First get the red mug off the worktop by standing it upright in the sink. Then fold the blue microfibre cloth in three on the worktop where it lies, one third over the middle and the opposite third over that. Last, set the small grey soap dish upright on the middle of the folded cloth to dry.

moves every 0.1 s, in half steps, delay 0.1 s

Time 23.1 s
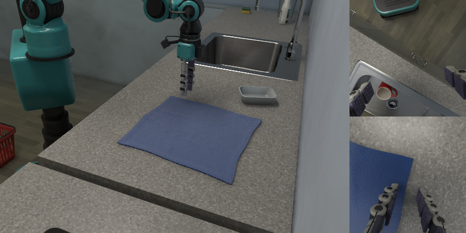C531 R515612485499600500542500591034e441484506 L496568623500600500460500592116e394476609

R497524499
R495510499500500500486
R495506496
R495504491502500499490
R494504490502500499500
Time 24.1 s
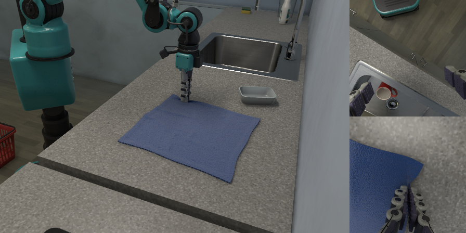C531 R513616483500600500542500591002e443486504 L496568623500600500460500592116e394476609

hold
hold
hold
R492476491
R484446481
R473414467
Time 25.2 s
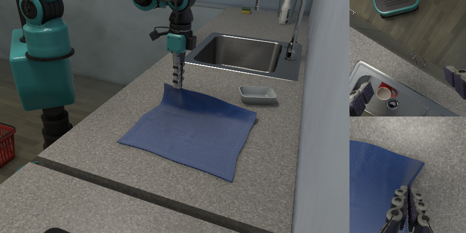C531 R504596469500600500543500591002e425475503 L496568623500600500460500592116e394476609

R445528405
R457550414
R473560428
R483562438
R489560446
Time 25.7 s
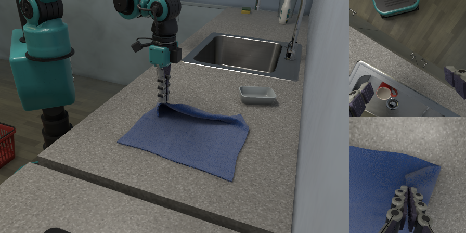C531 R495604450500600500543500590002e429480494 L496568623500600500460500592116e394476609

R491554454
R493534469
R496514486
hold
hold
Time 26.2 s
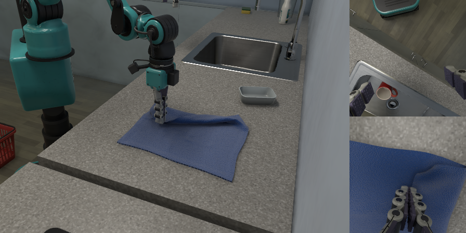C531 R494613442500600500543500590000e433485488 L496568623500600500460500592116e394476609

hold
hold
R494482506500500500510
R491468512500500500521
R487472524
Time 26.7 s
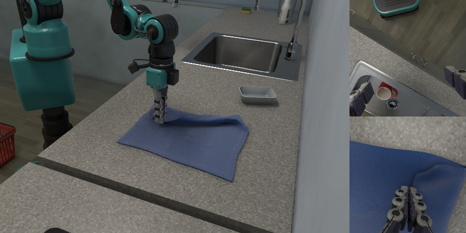C531 R494611443499600500543500590000e431483489 L496568623500600500460500592116e394476609

R484488531500500500522
R486508527
R491522517
R495528508
R497528502500500500493
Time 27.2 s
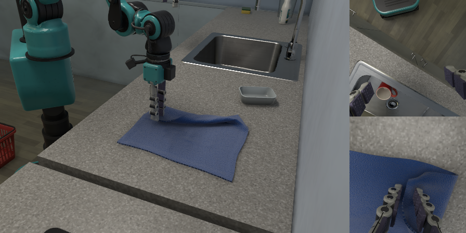C531 R492613448499600500543500590022e431483490 L496568623500600500460500592116e394476609

R496520500
R493508497500500500487
R493504492
R493504488500500500495
R493504488
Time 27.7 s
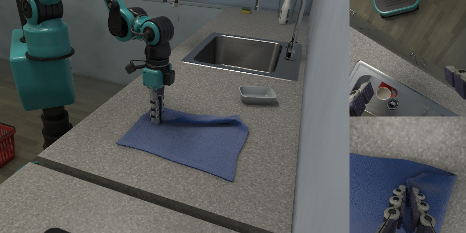C531 R491615447499600500543500590003e432484489 L496568623500600500460500592116e394476609

R494504490
hold
R497504495
hold
hold
R495488499
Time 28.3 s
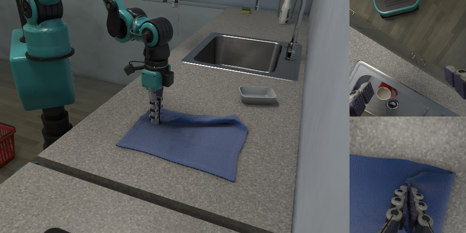C531 R491615446499600501543500590002e432484488 L496568623500600500460500592116e394476609

R490472499
R484458500
R479450503
R476448503
R475454501
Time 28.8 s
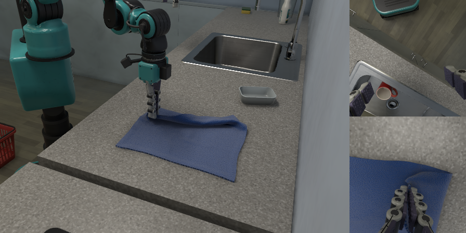C531 R488608446499600500543500590002e427480492 L496568623500600500460500592116e394476609

R483468499
hold
hold
hold
R497496502
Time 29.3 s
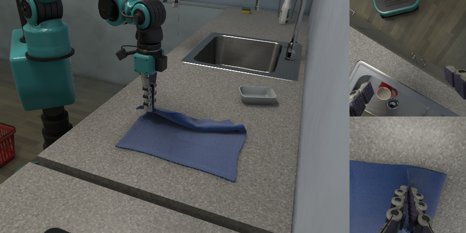C531 R486604446499600500543500590002e424478493 L496568623500600500460500592116e394476609

hold
hold
hold
R498500501
R501514495
R504530488
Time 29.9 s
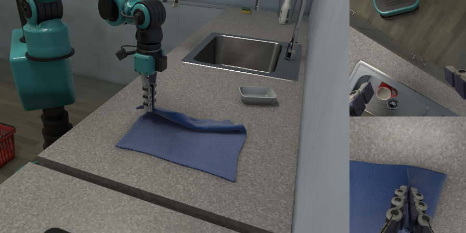C531 R486605445499600500543500590002e425478493 L496568623500600500460500592116e394476609

R506542483
R504544484
R503530489
hold
hold
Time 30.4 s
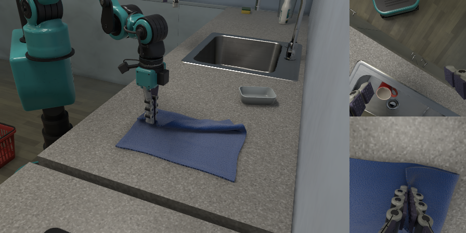C531 R488613442499600500543500590002e430483488 L496568623500600500460500592116e394476609

hold
hold
hold
R495496496500500500517
R493492492
R493466488
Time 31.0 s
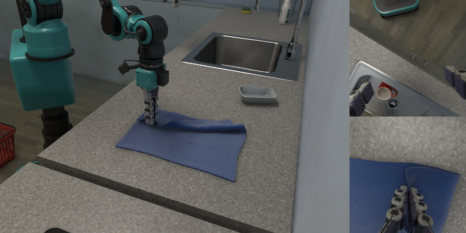C531 R487613442499600500543500590005e429483488 L496568623500600500460500592116e394476609

R501440490499500498517
R532432499
R569442510
R603464520500498500500
R621480523500498500505
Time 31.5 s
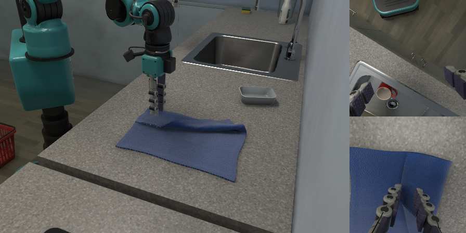C531 R497602442500600500543500590022e429481491 L496568623500600500460500592116e394476609

R627490524
R626492527499498498500
R624494528
R624494528501498497505
R626494527501498497500
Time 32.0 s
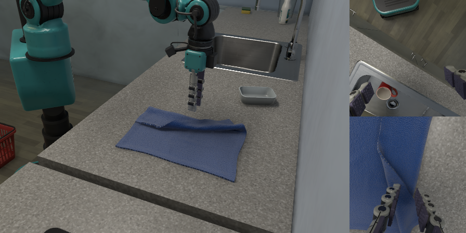C531 R524601447499600500541500591033e443491492 L496568623500600500460500592116e394476609

R626494527
R615494524499498498500
R597494521
R560496515
R527496507
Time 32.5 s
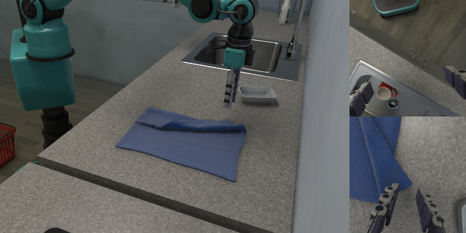C531 R548601452499600500540501591032e455504492 L496568623500600500460500592116e394476609

hold
hold
R498496501
hold
R497510502499498498504
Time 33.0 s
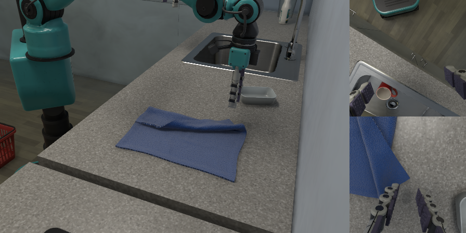C531 R549601452500600500540500591032e456505492 L496568623500600500460500592116e394476609

R490532503
R485554507500498500506
R485564507
R488562507
R491552505
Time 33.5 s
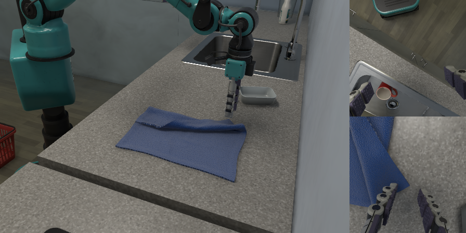C531 R547612453500600500539500592038e457508492 L496568623500600500460500592116e394476609

R494536501500498500496
hold
R495506496502500499483
R495508491
R496508489502500499487
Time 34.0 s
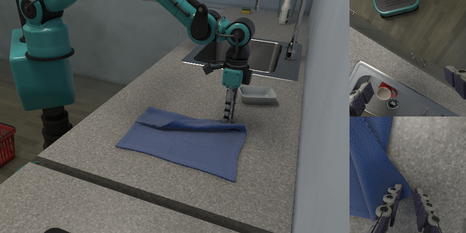C531 R546616453500600499539501592022e458510491 L496568623500600500460500592116e394476609

R493508485
R494506487502500499494
R493506485502500499495
R493506488
hold
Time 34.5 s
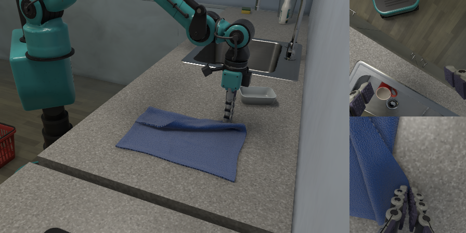C531 R545616450500600500539500592003e458510490 L496568623500600500460500592116e394476609

hold
hold
hold
R500480484497492499500
R502454473497482499500
R506422456496472498500
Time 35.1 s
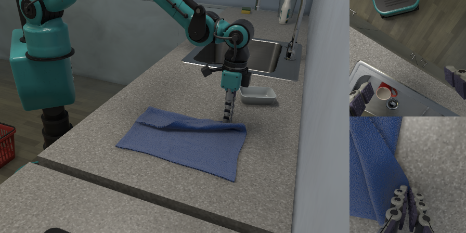C531 R545615449500600499536500593004e457509489 L496568623500600500460500592116e394476609

R506402445498466497500
R505404427498462497500
R505426411495460496500
R506472401495460496500
R503516400495460496500
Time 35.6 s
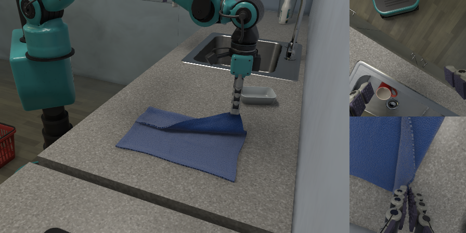C531 R547598434502600498511502599003e455510484 L496568623500600500460500592116e394476609

R500548414495464496500
R498564431495468496500
R496564451496472498500
R494556464496476498500
R495536480
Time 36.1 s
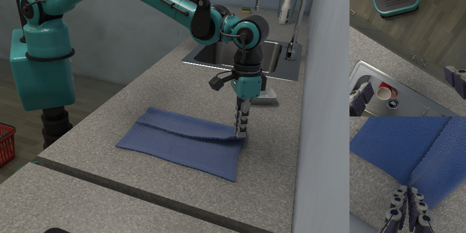C531 R548610418505600497486504599003e457523476 L496568623500600500460500592116e394476609

hold
hold
R497496499
hold
hold
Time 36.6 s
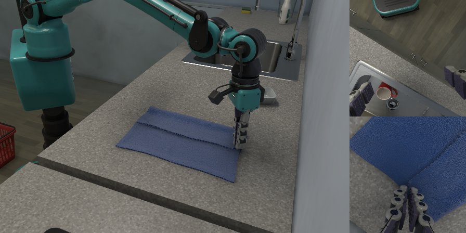C531 R548613416506600496481505598003e457524475 L496568623500600500460500592116e394476609

R498496497500500500516
R498490492
R498466489
R493442488
R463434489502508499500
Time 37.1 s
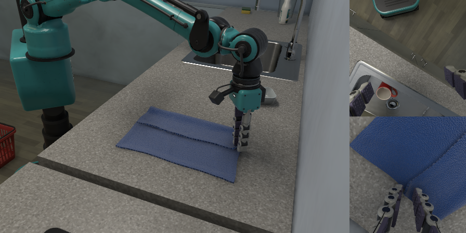C531 R548611414506600496481505598019e457524475 L496568623500600500460500592116e394476609

R427440490503518501504
R396460490503526501500
R379476493501530502500
R373488495502532503500
R371492496502534503505
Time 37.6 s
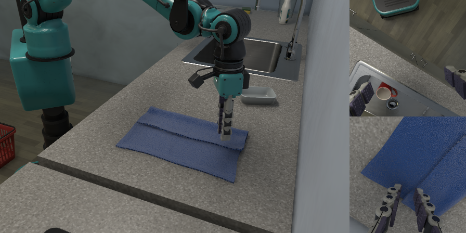C531 R530602412505600496496504600024e445504476 L496568623500600500460500592116e394476609

R373494495504534502500
R373494495504532502500
R371494496505532504500
R371494496505532504504
R371494496503532505500
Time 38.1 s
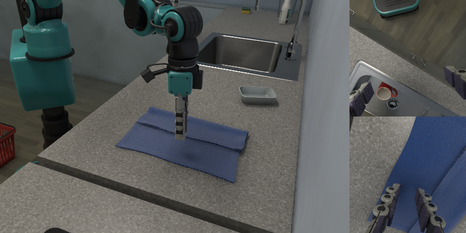C531 R503601410503600498521501598031e432491477 L496568623500600500460500592116e394476609

R373494495502532503500
R385494495502530503500
R402494496504526502500
R436494499
R468496501501508502500
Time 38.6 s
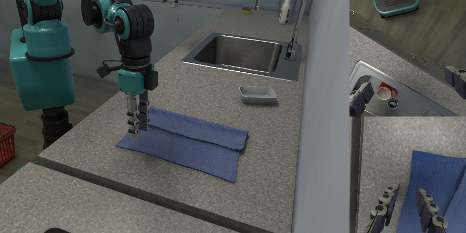C531 R479601409501600500542500591033e422484478 L496568623500600500460500592116e394476609

hold
hold
hold
hold
R505518504500490500503
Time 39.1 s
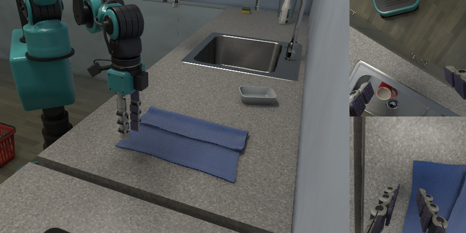C531 R477601409500600500544500590033e422484478 L496568623500600500460500592116e394476609

R513542506500482500503
R517560506500478500503
R516564504500480500500
R509558504
R502546503500494500496
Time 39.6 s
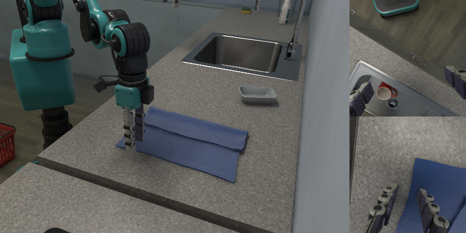C531 R480613410500600500532500595036e427490474 L496568623500600500460500592116e394476609

R499526505
R499510505500498500485
R500506507
R502504508500500500488
R503504512
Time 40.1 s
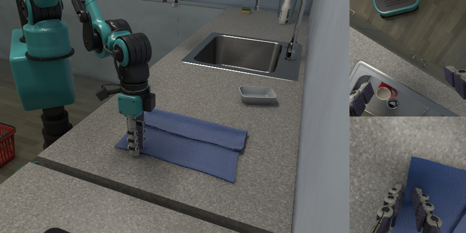C531 R481616411500600500530500595010e428492473 L496568623500600500460500592116e394476609

R503504512498500501495
R503504517500500500495
R502506515
R502506511
hold
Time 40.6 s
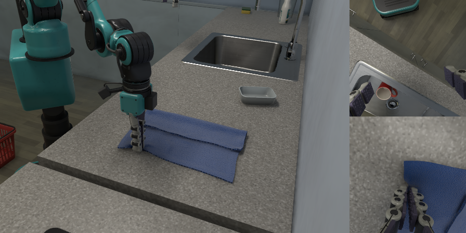C531 R481616414500600500531500595003e429491474 L496568623500600500460500592116e395476609

R499506503500500500490
R499506503
hold
hold
hold
R503480512
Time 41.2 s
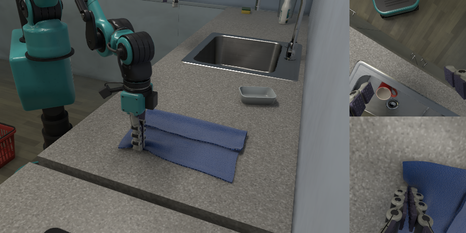C531 R481616414500600500530500595002e429491474 L496568623500600500460500592116e395476609

R506450522499502498500
R511420538499504498500
R515398552
R517394567500504500500
R522404580500504500500
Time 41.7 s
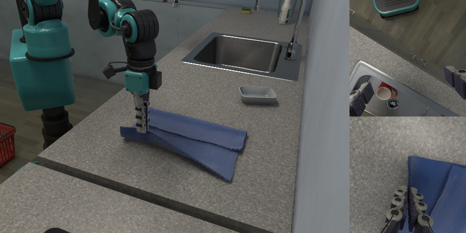C531 R484601422500600499532501595002e424482484 L496568623500600500460500592116e394476609

R528430593502506499500
R532460604
R534498608502504499500
R534526603500504500500
R532548588
